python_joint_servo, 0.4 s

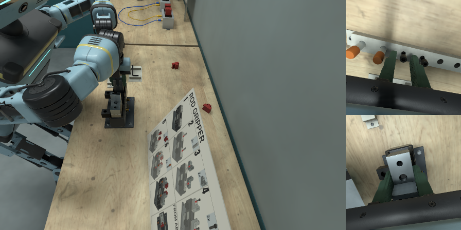R joints 139 12 -95 98 -70 79 -14, 443 35 120, -2 13 -99, 99 13 0, 36. L joints 131 63 -96 139 -85 89 -96, 355 243 47, 1 0 -100, -15 99 0, 26. Torso joints 360. Base. Camera 644 -619 694, 5 65 -75, 100 3 9
right.servo_j([2.431, 0.217, -1.663, 1.708, -1.223, 1.384, -0.241])
right.gripper.move(0.036)
left.servo_j([2.280, 1.092, -1.672, 2.422, -1.479, 1.546, -1.670])
left.gripper.move(0.026)
torso.move(0.360)
base.move(0.000, 0.000, 0.000)

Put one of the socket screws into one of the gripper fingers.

right.servo_j([2.429, 0.212, -1.666, 1.703, -1.221, 1.387, -0.242])
right.gripper.move(0.056)
left.servo_j([2.281, 1.092, -1.671, 2.424, -1.479, 1.546, -1.669])
left.gripper.move(0.000)
